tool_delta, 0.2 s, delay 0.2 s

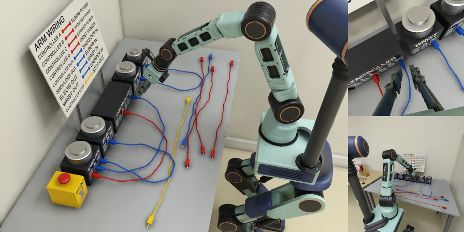R -137 973 1195, -44 87 23, 48 0 88, 25. Base. Camera 1055, 0 68 73, 100 0 0

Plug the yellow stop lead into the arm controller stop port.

R468523462481500531500 B500500500
